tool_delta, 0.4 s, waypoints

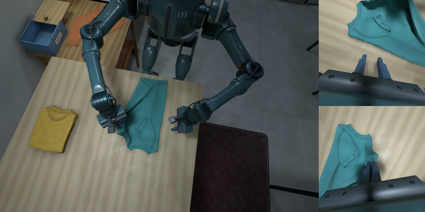R -160 778 172, 13 96 -23, -88 1 -48, 4. L 98 782 180, -39 92 -3, -2 3 100, 31. Base. Camera 884, 4 94 33, 100 -4 0

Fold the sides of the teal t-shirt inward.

R501500500499502500496 L509560502493496517500 B500500500
